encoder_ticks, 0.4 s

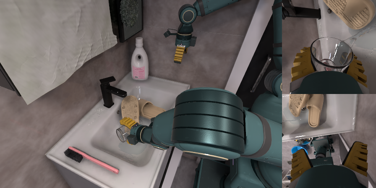R joints -2 14 6 106 -24 65 18, 490 -204 278, 0 0 -100, 0 -100 0, 87. L joints 20 48 15 122 -6 -50 48, 619 154 57, 88 -18 -44, -40 24 -89, 65. Torso joints 105. Camera 363 525 613, 34 -71 -62, -91 -42 -2
2027,2204,2113,3254,1780,2787,2258,87,2274,2600,2214,3440,1978,1483,2593,65,105

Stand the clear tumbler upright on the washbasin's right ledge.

2027,2204,2113,3254,1780,2787,2257,87,2226,2598,2168,3442,1967,1454,2492,40,105
